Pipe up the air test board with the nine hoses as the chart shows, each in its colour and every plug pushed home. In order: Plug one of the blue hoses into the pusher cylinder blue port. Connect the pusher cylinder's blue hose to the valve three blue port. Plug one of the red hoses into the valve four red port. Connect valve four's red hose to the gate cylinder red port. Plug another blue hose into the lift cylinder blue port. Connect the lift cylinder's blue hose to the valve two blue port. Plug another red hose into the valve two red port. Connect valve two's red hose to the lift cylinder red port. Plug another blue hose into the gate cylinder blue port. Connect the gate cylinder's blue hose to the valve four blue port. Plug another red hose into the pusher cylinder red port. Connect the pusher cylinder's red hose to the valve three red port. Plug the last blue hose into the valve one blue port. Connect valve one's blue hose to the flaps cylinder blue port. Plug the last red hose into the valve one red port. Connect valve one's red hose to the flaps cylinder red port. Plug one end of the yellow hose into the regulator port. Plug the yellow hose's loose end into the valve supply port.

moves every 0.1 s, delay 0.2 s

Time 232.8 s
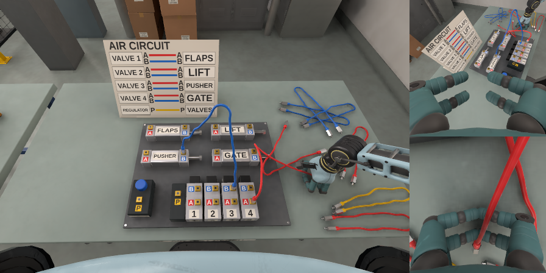C558 R594665310499600500509500600000t519496608i519506610m481505606r481495606e623562257 L406559317560566544549513414026t519521609i519479609m481479609r481521609e379530216 E500557

hold
hold
hold
hold
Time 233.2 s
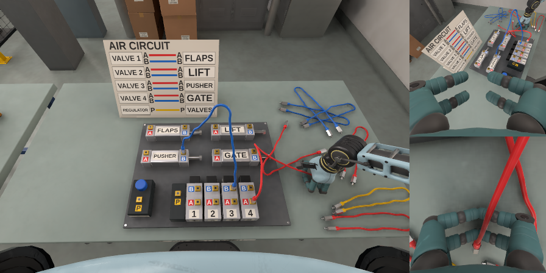C558 R594665310499600500509500600000t519496608i519506610m481505606r481495606e623562257 L406559317560566544549513414026t519521609i519479609m481479609r481521609e379530216 E500557

hold
hold
hold
hold
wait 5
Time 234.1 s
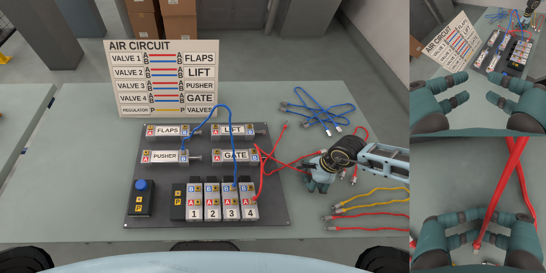C558 R594665310499600500509500600000t519496608i519506610m481505606r481495606e623562257 L406559317560566544549513414026t519521609i519479609m481479609r481521609e379530216 E500557

hold
hold
hold
hold
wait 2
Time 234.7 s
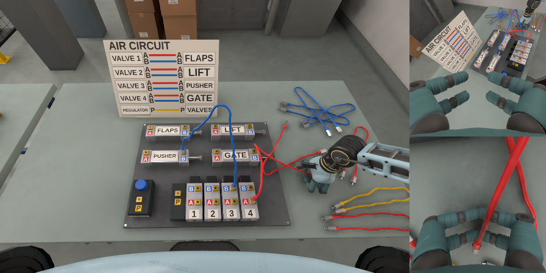C558 R594665310499600500509500600000t519496608i519506610m481505606r481495606e623562257 L406559317560566544549513414026t519521609i519479609m481479609r481521609e379530216 E500557

hold
hold
hold
Rt500506495i500489490m500494495r500506495
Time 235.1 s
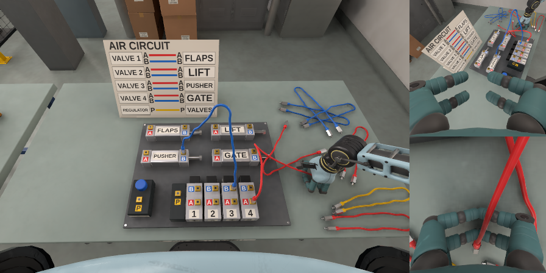C558 R594665310499600500509500600000t519496608i519506610m481505606r481495606e623562257 L406559317560566544549513414026t519521609i519479609m481479609r481521609e379530216 E500557

Rt500495499i500501496m500504500r500496500
Rt500486500i500512499m500513502r500487502
Rt500485501i500515500m500515503r500485503
hold
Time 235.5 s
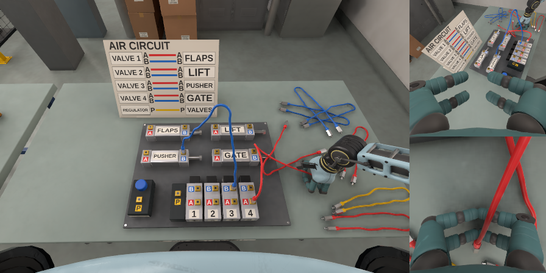C558 R594665310499600500509500600000t519493607i519507608m481508606r481493606e623562257 L406559317560566544549513414026t519521609i519479609m481479609r481521609e379530216 E500557

Rt500495501
hold
hold
hold
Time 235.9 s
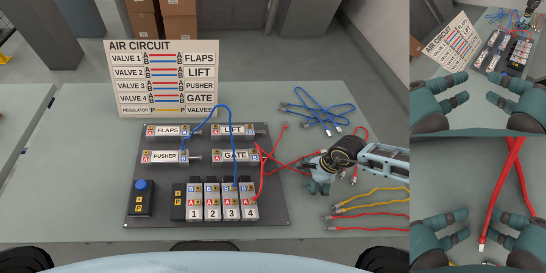C558 R594665310499600500509500600025t519480609i519520609m481521609r481480609e623562257 L406559317560566544549513414026t519521609i519479609m481479609r481521609e379530216 E500557

hold
hold
hold
hold
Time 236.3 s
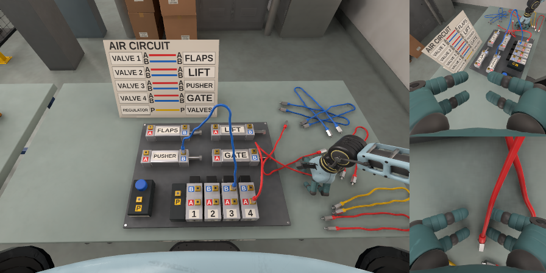C558 R594665310499600500509500600026t519479609i519521609m481521609r481479609e623562257 L406559317560566544549513414026t519521609i519479609m481479609r481521609e379530216 E500557

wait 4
R503500501500502500500
R505500503500504500500
R507500505500506500500
R508499505500507500500
hold
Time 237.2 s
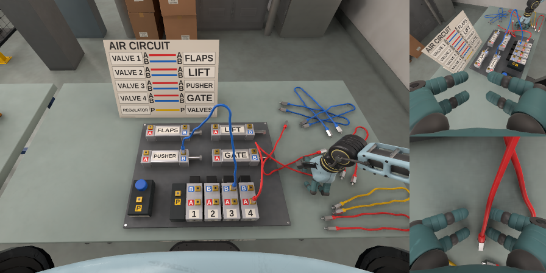C558 R594665310499600500511500599026t519479609i519521609m481521609r481479609e623563257 L406559317560566544549513414026t519521609i519479609m481479609r481521609e379530216 E500557

hold
hold
hold
R501500500t500505500i500495500m500495500r500505500
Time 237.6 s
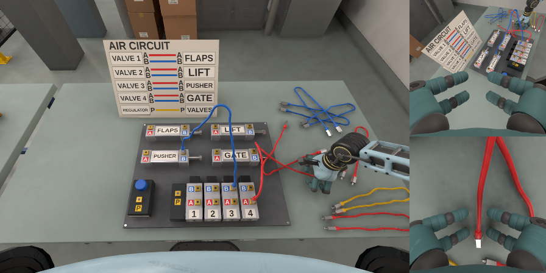C558 R596665312499600500517500598026t519479609i519521609m481521609r481479609e623563257 L406559317560566544549513414026t519521609i519479609m481479609r481521609e379530216 E500557

R502500500
Rt500505500i500495500m500495500r500505500
Rt500505500i500495500m500495500r500505500
R501499499t500505500i500495500m500495500r500505500
Rt500505500i500495500m500495500r500505500
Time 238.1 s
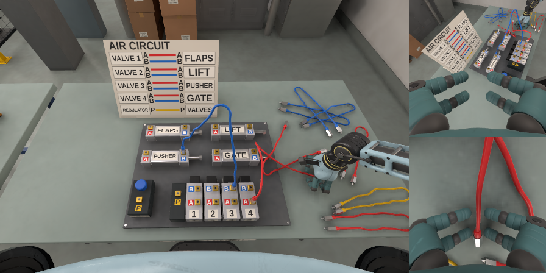C558 R597665312499600500517500598016t519484609i519516609m481517609r481484609e623563257 L406559317560566544549513414026t519521609i519479609m481479609r481521609e379530216 E500557

Rt500505500i500495500m500495500r500505500
Rt500505500i500495500m500500499r500500499
Rt500505500i500495500m500501499r500499499
Rt500505500i500495500
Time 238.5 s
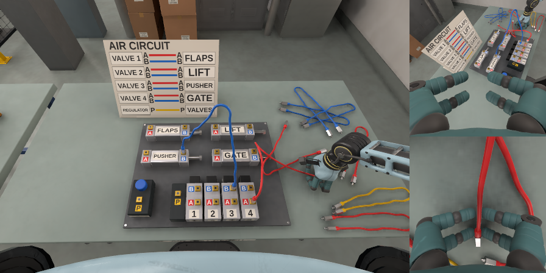C558 R597665312499600500517500598005t519490609i519511609m481512610r481488610e623562257 L406559317560566544549513414026t519521609i519479609m481479609r481521609e379530216 E500557

Rt500501499i500499499m500499499r500501499
Rt500504496i500493495m500493496r500507496
Rt500508493i500488490m500488492r500513492
Rt500510491i500485487m500485489r500515489
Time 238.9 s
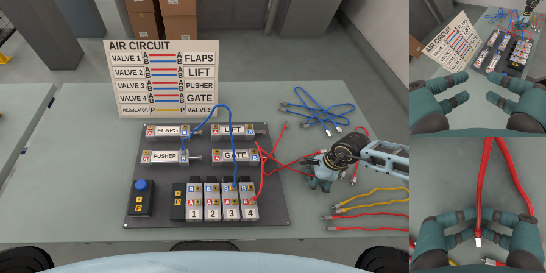C558 R597665312499600500517500598000t519493611i519509611m481513609r481487609e623562257 L406559317560566544549513414026t519521609i519479609m481479609r481521609e379530216 E500557

Rt500509492i500486488m500486490
Ri500486489r500513490
hold
hold
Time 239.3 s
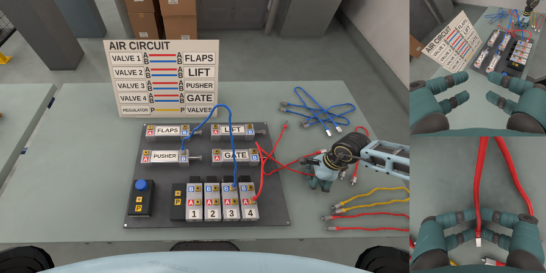C558 R597665312499600500517500598000t519494608i519508608m481511608r481490608e623562257 L406559317560566544549513414026t519521609i519479609m481479609r481521609e379530216 E500557

R499484501504502502500
R498467503509504504500
R494450506518508508500m500487490
R489442509525511512500t500508494
R481440513529512516500
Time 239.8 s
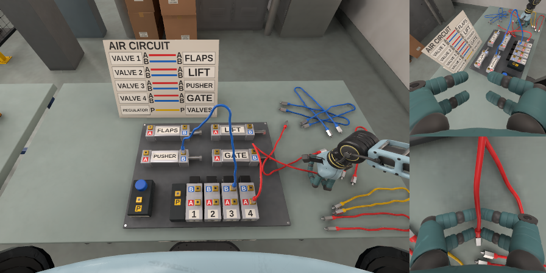C558 R597659313497600506520494598000t519495607i519507608m481511608r481490608e624560254 L406559317560566544549513414026t519521609i519479609m481479609r481521609e378530216 E500557

R472443516530511519500
R463450519529509522500
R455457521528506525500
R448465522525502529500
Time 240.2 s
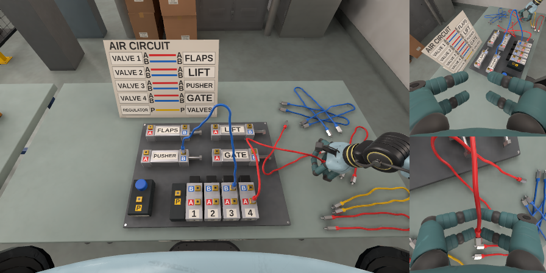C558 R589639319483590540536468587000t519495607i519507608m481511608r481490608e628551239 L406559317560566544549513414026t519521609i519479609m481479609r481521609e378530217 E500557

R446473520522499531500
R456482513515497526500
R469490507509496518500
R481495504505496512500
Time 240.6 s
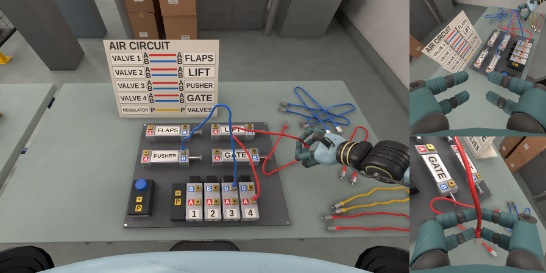C558 R572627327460566564551458575000t519495607i519507608m481511608r481490608e628550235 L406559317560566544549513414026t519521609i519479609m481479609r481521609e379530217 E500557

R486497503504496509500
R486497501503496508500
R486497501502496508500
R486497501502496509500
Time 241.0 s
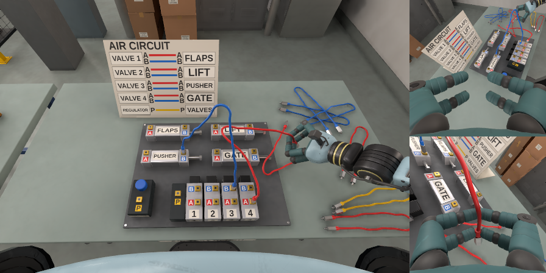C558 R565625329448555566554461575000t519495607i519507608m481511608r481490608e628552239 L406559317560566544549513414026t519521609i519479609m481479609r481521609e378530217 E500557

R486498502502496509500
R487497502502496508500
R480497503501492512500e497511514
R465498503500485520500e494523521
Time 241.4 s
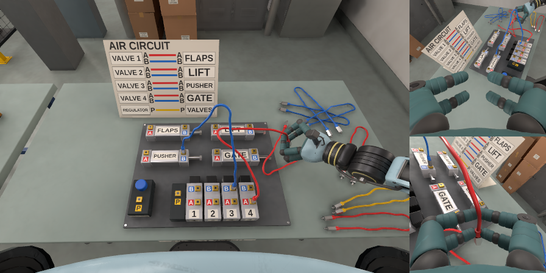C558 R560624330441547565554464576000t519495607i519507608m481511608r481490608e627554241 L406559317560566544549513414026t519521609i519479609m481479609r481521609e379530217 E500557

R453501503499478525500e489529537
R450504501496475525500e484526548
R454505501494473522500e478519557
R454507501491470519500e470514564
